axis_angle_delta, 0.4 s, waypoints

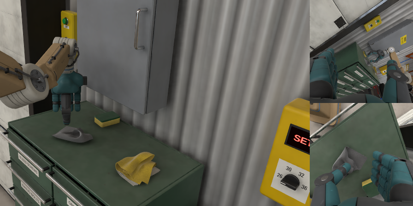R 633 -417 83, 9 2 -100, 97 20 9, 66, tips 0 -47 180, 43 45 183, 14 45 183, -14 45 183, -43 45 183. L 647 133 99, 42 -91 -3, -44 -23 87, 156, tips 0 96 180, 43 -93 184, 14 -93 184, -14 -93 184, -43 -93 184. Camera -474 -667 634, 91 -8 -40, -4 -99 9

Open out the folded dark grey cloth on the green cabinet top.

right position: -3.5 0.1 2.4; rotation: -0.13 0.84 0.53 5.6; gripper: 5.3; thumb: 0.0 0.7 0.0; index: 0.0 -0.4 0.0; middle: 0.0 -0.4 0.0; ring: 0.0 -0.4 0.0; little: 0.0 -0.4 0.0
left position: 0.0 0.0 0.0; rotation: 0.52 0.64 0.57 0.1; thumb: 0.0 0.0 0.0; index: 0.0 0.1 0.0; middle: 0.0 0.1 0.0; ring: 0.0 0.1 0.0; little: 0.0 0.1 0.0
